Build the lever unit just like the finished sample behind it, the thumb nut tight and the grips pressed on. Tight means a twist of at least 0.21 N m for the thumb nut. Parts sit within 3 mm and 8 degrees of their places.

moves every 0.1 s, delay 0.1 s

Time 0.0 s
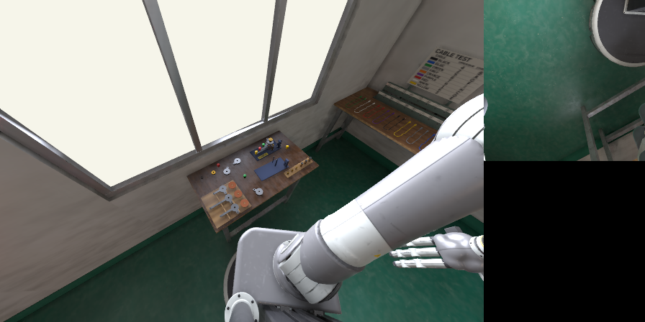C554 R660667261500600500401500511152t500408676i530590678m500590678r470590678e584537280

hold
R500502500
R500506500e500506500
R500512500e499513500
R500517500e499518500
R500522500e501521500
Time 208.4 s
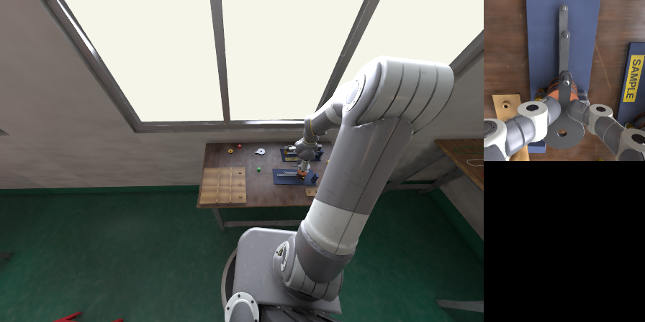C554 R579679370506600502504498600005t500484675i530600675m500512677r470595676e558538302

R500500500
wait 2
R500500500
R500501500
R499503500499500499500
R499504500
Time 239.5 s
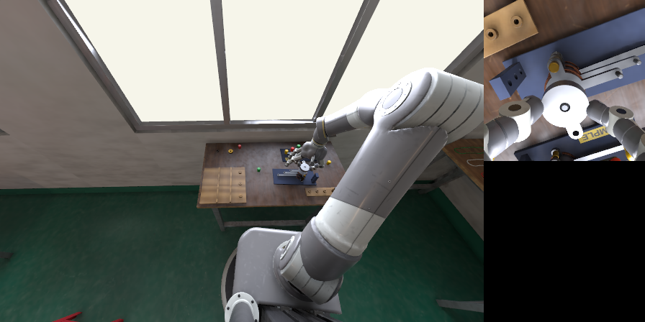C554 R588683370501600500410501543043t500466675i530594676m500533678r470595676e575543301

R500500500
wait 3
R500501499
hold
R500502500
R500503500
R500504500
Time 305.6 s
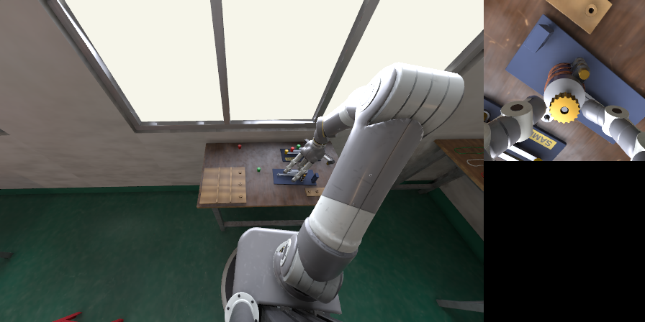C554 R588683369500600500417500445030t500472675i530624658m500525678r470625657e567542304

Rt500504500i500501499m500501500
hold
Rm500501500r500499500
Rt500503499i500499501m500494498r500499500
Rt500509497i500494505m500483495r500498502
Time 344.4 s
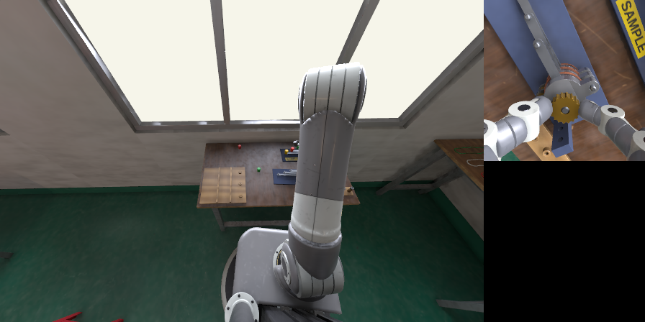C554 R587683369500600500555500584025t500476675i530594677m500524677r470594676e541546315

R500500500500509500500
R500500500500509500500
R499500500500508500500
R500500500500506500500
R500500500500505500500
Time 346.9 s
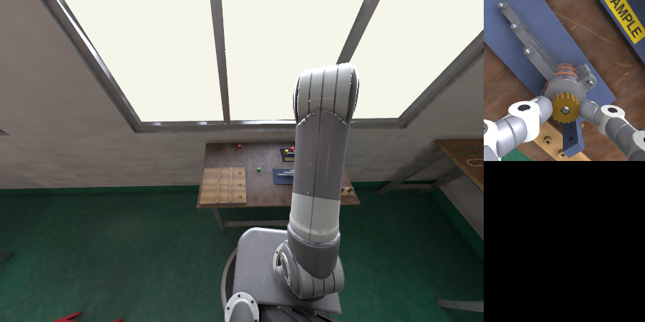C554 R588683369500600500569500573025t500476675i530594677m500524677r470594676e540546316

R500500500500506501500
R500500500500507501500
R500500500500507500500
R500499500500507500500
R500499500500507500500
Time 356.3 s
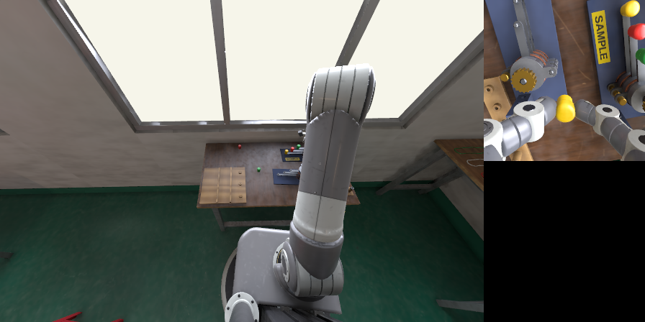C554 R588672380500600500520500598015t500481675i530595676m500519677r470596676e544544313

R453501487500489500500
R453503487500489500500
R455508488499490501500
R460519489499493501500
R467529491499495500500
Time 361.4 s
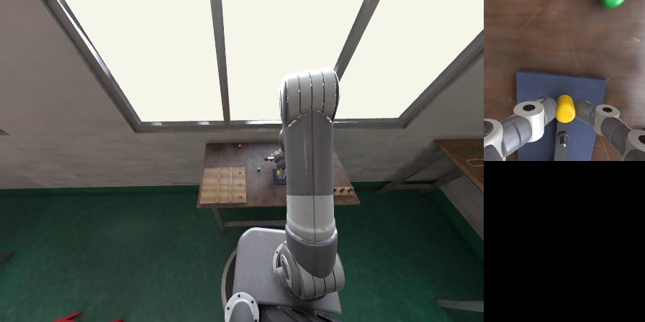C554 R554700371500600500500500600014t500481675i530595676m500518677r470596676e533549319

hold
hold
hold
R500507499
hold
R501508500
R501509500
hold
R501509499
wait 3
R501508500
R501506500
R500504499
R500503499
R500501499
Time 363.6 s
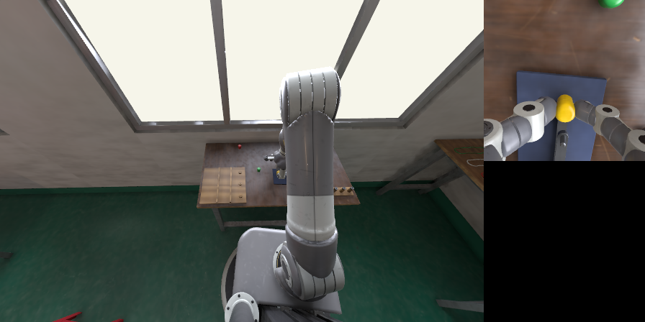C554 R554699370500600500500500600014t500481675i530595676m500519677r470596676e533549317

hold
hold
R500499500t500522490m500465483
R501498500t500526488m500461479r500499500
R500497500t500526487m500460478
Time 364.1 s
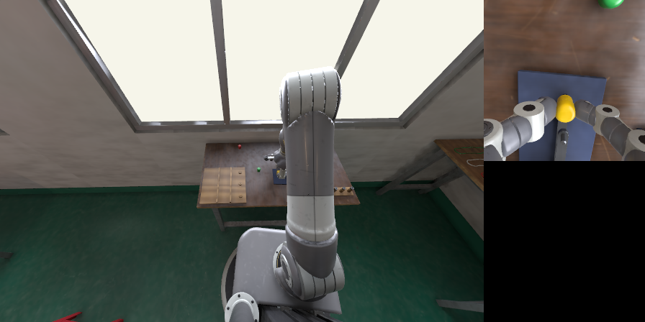C554 R554698370500600500500500600014t500481675i530595676m500518677r470596676e533548317

R500496500
R500495500t500526487
R500495500
R500497500
R500498500
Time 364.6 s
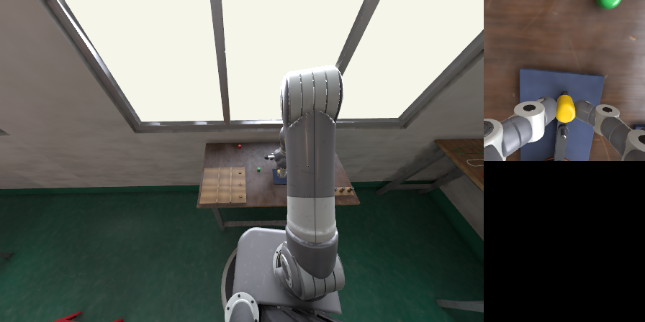C554 R554696371500600500500500600014t500481675i530595676m500518677r470595676e533547316

hold
R500501500
R500503500
R500503500
R500503500
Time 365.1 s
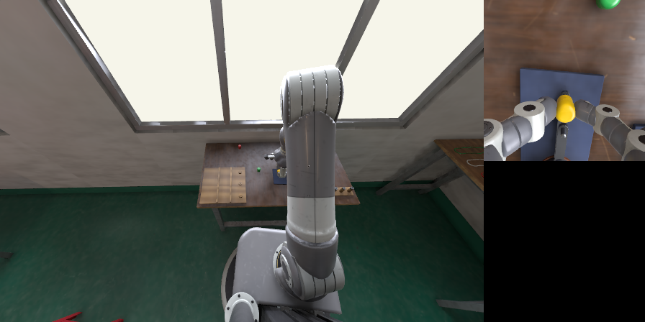C554 R554696371500600500500500600014t500481675i530595676m500518677r470595676e533547316

R501504500
R501504500
R500504500
R500504499
R500504500
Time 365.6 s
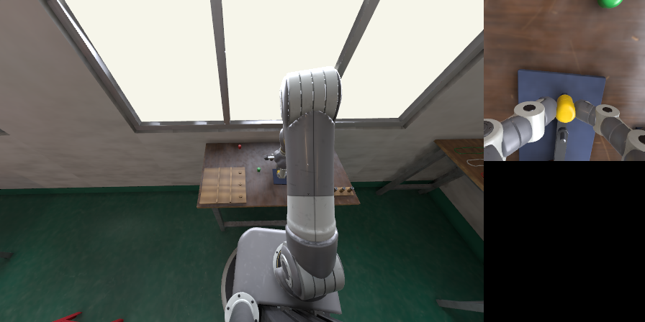C554 R554698371500600500500500600014t500481675i530595676m500518677r470595676e533549318

hold
R500501500
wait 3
R501501500
R501502500
R501503500
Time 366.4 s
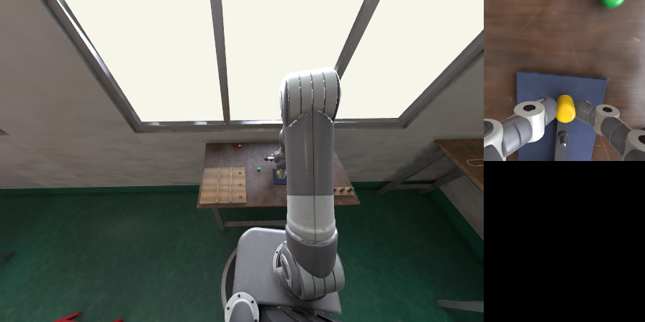C554 R554700371500600500500500600014t500481675i530595676m500518677r470595676e534549318

R501504500
R500505500
R500506500
R501508500
R501509500
R501510500
hold
R501511499
hold
R501511500
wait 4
R501509499
R501507500
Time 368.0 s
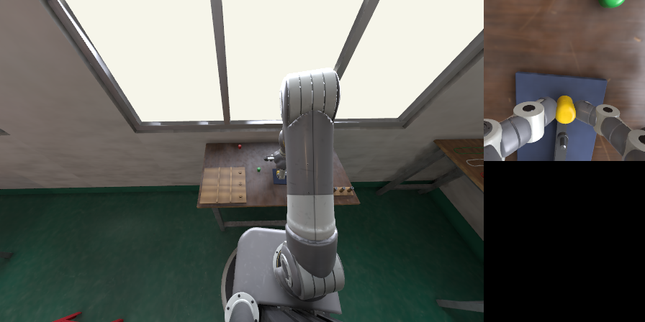C554 R554700371500600501500499600014t500481674i530595676m500518676r470595676e534549319

R501506500
R501504499
R501502499
R501500500
R501499500
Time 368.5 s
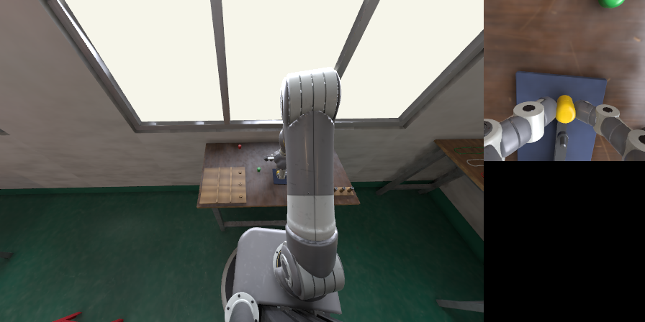C554 R554699371500600500500500600014t500481674i530595676m500518676r470595676e534549318

R501498499
hold
R501498499
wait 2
Rt500514495m500478491
Rt500499500m500499500
Rt500499500m500501500
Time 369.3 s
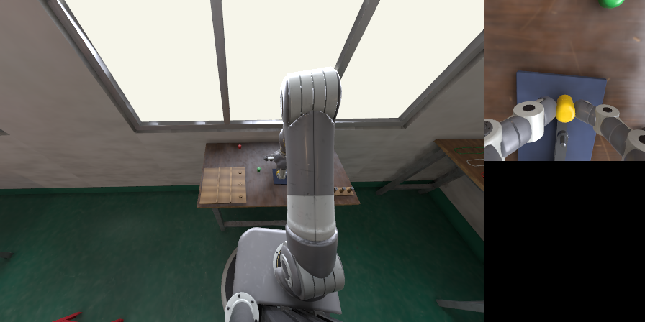C554 R554699370500600500500500600016t500480675i530595676m500519677r470595676e534549318

Rt500498500m500502500
R500499500t500497499m500502499
Rt500491500i500509496m500507500r500509496
Ri500519490m500508500r500516491
R500500500t500493501i500519489m500506501r500517491
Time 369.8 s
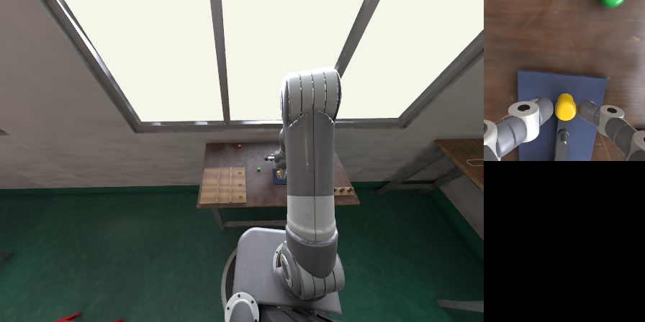C554 R554699370500600500500500600030t500473675i530604672m500527677r470602672e534549317

Rt500496501i500515490r500516490
Ri500511491r500513491
Ri500509492r500511492
Rt500499500i500507494r500507494
hold
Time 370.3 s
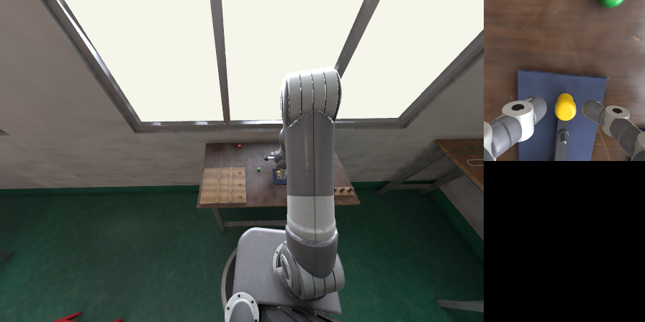C554 R554699371500600500500500600037t500469676i530623659m500529678r470623658e534549317

Rr500502498
Rr500504496
R500499500
R500496500
R500491500r500505496
R500486500
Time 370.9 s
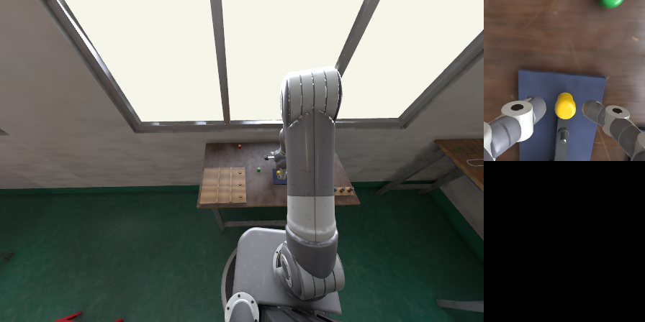C554 R554697370500600500500500600037t500469676i530625657m500529678r470622659e533547316

R499481501500499500500r500503497
R497476503499497500500
R490478509500493500500
R482487517500488500500e491500499
R477495523499484500500
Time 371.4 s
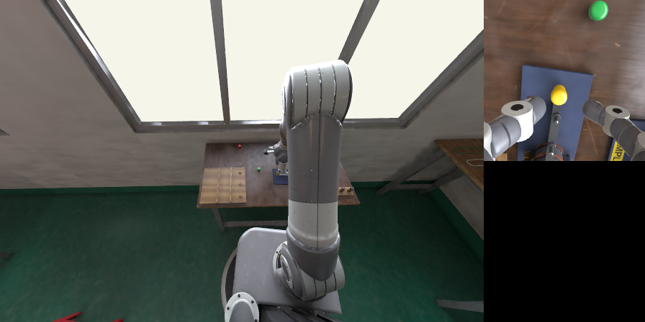C554 R550686375500600500489500599037t500469676i530625657m500529678r470625656e531544311

R475499525499483500500
R475499525500483500500
R475499524501483500500
R474500524501483500500
R475500525500483500500
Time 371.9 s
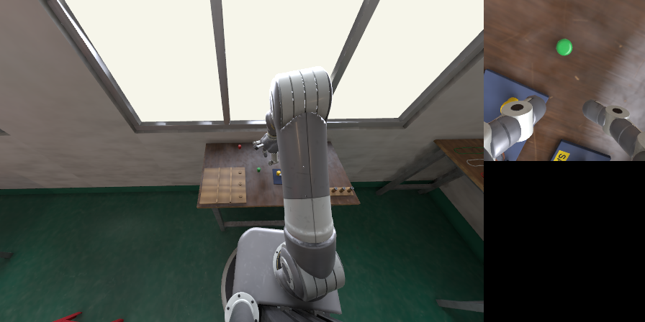C554 R536686388500600500457500590037t500469676i530625657m500529678r470625656e528549317

R476499525500483500500
R476499524500483500500
R476500523501483500500
R475500524501483501500
R476499524500483501500
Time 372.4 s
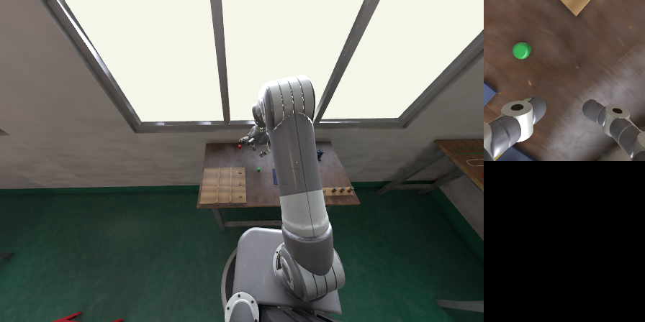C554 R522686402500600500430501571037t500469676i530625657m500529678r470625656e525556324

R476499524500483500500
R475499524501483500500
R475500525501483500500
R474503526500483501500
R472508528500484501500
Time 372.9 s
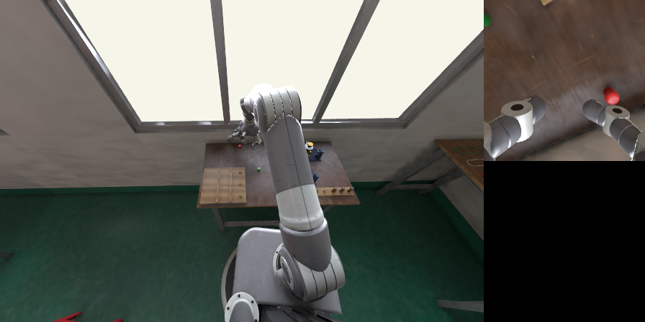C554 R509686416500600499410501544037t500469676i530625657m500529678r470625656e522567332

R474514525501488500500
R478520520
R485520514501499500500
R492515509r500498502
R493516508
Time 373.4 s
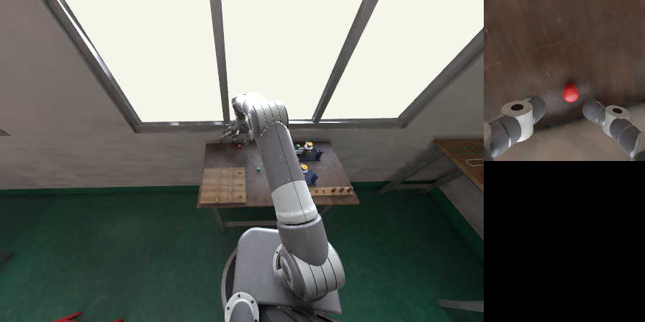C554 R499692426497600503405496531037t500469676i530625657m500529678r470624658e519579339

hold
R494512505495504494500
Rr500504496
hold
R495510505493503492500r500506495
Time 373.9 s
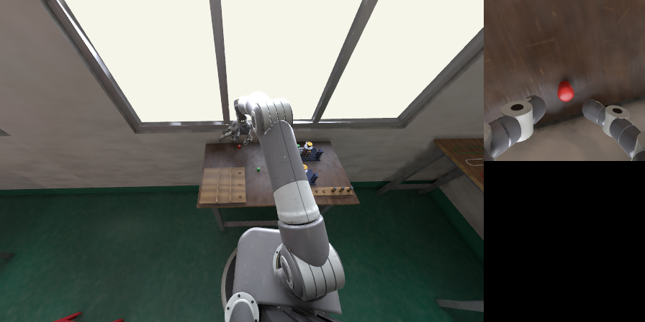C554 R498693426493600506405492530037t500469676i530625657m500529678r470621660e521577338

R495510505493500492500r500505496
R496509505494496492500r500507494
R496508504494492492500
R498505502495489493500r500505495
R500503499497487494500r500500499
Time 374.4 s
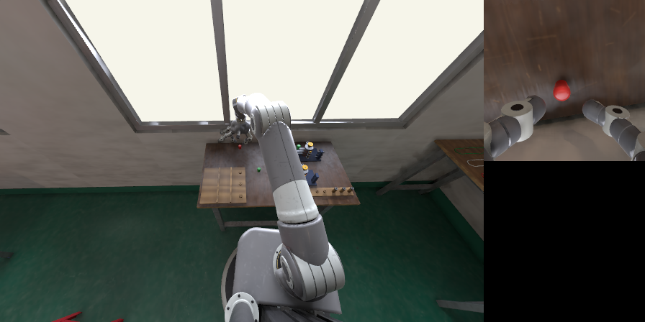C554 R498695426497600501401497515037t500469676i530625657m500529678r470628654e521581339

R502499499499486496500r500497502e494505501
R502497499499486498500r500496503e497503500
R501498500499488499500r500498502e500501501
R500499500500491500500e501500501
R499500500500494500500e501501500
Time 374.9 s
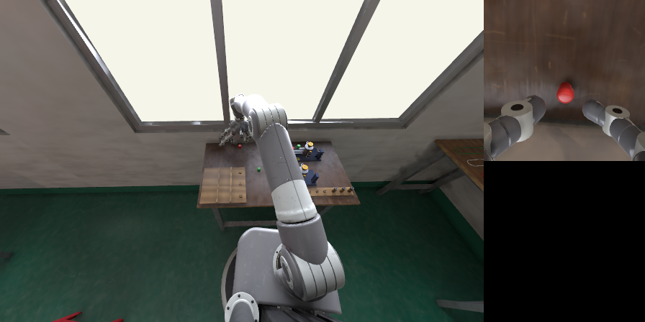C554 R498694426500600500400500491037t500469676i530625657m500529678r470625656e520582339

hold
hold
hold
hold
R500502500
R500505500t500501500m500499500r500500501
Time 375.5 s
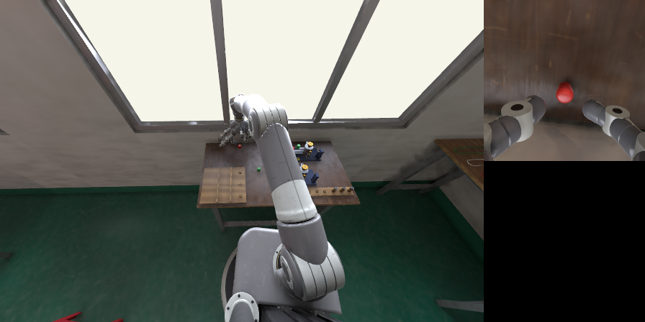C554 R498694426500600500401500489037t500469676i530625657m500529678r470625656e520583340

R500510500
R500514500
R500516500t500504499i500498502m500494499r500498502
R500516500t500501500i500500499m500499500r500499500
R500511501
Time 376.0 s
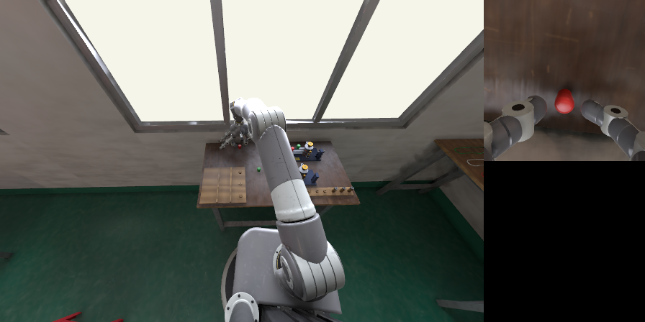C554 R498702426501600500401501489031t500471675i530624657m500526678r470624658e520587341

R500507500i500501499r500501499
R500503500i500503497
Ri500503497
Ri500504496
hold
Rt500504500i500504496m500496500
Rt500505500m500495500
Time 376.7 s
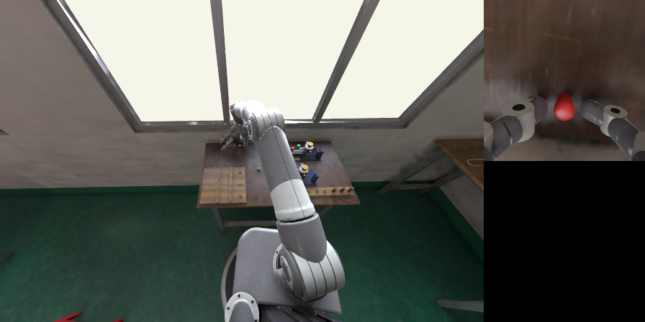C554 R498704426500600500401500489033t500470676i530621660m500527678r470625657e520588342

hold
Rt500505500m500495500
Rt500505500m500495500
Rm500495500
Rt500505500m500495500
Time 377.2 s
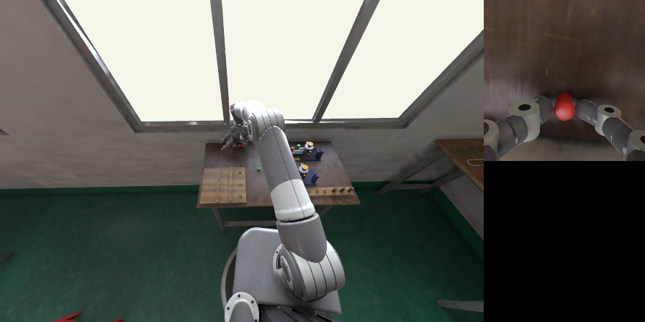C554 R498704426500600500401500489019t500477676i530620661m500520678r470625657e520588342

Rt500507498i500503497m500488496r500497503
Rt500515494i500499500m500476489r500493506
Rt500521490i500496503m500466482r500493506
Rt500521490i500495504m500468483r500492506
Rt500522490i500496503m500466483r500492506
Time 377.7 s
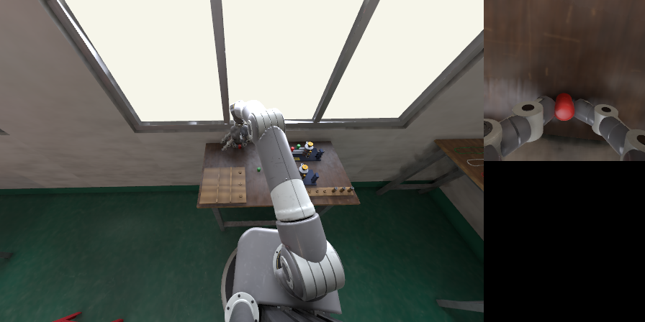C554 R498704426500600500401500489015t500480675i530612667m500518678r470618663e520588342

Ri500497502r500492506
Rt500521491r500492505
Ri500499501r500492505
Rt500524489m500462479r500492505
R501497499t500527488m500459477r500492505
